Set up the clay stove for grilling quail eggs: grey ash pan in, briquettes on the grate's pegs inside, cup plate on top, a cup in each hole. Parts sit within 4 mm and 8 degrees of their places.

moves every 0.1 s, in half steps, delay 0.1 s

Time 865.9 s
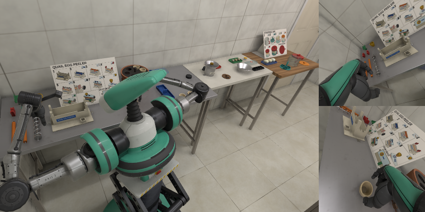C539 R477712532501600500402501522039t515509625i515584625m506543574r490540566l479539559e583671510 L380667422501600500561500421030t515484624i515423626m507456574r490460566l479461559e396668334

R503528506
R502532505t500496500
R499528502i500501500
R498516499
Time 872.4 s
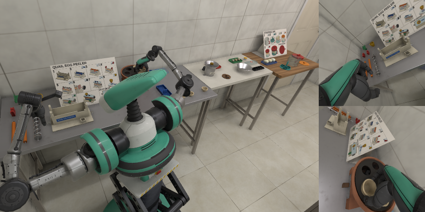C539 R485688583500600500400500508033t515512624i515576625m506544563r489543556l478542551e560671526 L380667422501600500561500421030t515484624i515423626m507456574r490460566l479461559e396668334

Rt500495500i500511500m500500506
Rt500498500i500511500m500500506r500498507l501498506
Ri501507500m500500506l501499503
R500494500t501501500m500499505r500501503l500500503
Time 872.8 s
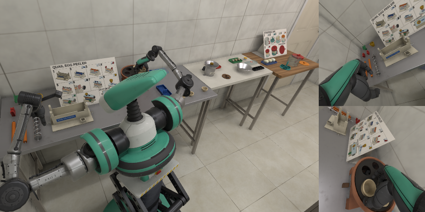C539 R485688583500600500400500508042t515508624i515587625m506544570r490541563l478540556e560671526 L380667422501600500561500421030t515484624i515423626m507456574r490460566l479461559e396668334

R500480500t500501500i501502500m500500504r500500502l500500502
R511472501500502500500i500497500r500500502
R529474504500506500500i500495500
R556480505500514500500l501500501
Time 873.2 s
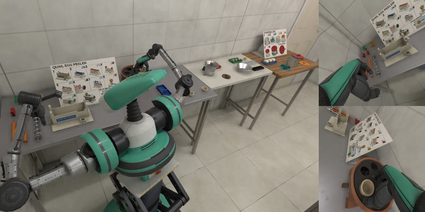C539 R488683583500600500400500510041t515509624i515586625m506544574r490541565l478540558e560670525 L380667422501600500561500421030t515484624i515423626m507456574r490460566l479461559e396668334

R580482506500520500500r500499501
R598484507500524500500
R605486506500526500500l500499501
R608486510500528500500
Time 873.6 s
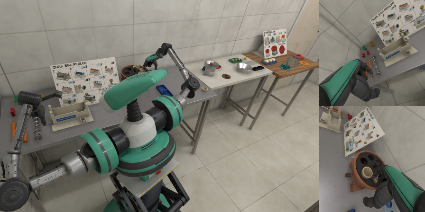C539 R507680584500600500404500527040t515509624i516585625m506544574r490540566l479539559e572670519 L380667422501600500561500421030t515484624i515423626m507456574r490460566l479461559e396668334

R606484513500528500500
R604488512498526499500
R603492511498526499500
R604498512500528500500
